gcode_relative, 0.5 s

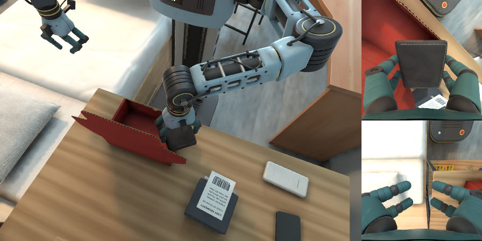R 381 -311 165, 0 -1 -100, 0 100 -1, 32, tips 19 -25 109, 19 24 109, -19 24 109, -19 -24 109. L 504 127 116, 0 1 -100, -63 78 1, 84, tips 19 50 131, 19 -50 132, -19 -50 132, -19 50 132. Base. Camera 759 211 699, -44 -13 -89, -36 93 4

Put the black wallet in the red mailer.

T1 G91 G1 X0.1 Y-0.3 Z-0.1 A0.0 B0.0 C0.0 S32.3
T2 G91 G1 X8.6 Y-79.3 Z-0.1 A-0.4 B0.2 C-27.6 S68.9
T2 M100 (thumb) 0.0 -1.1 0.2
T2 M100 (index) 0.0 3.0 -0.9
T2 M100 (middle) 0.0 3.9 -0.9
T2 M100 (ring) 0.0 -3.0 -0.8
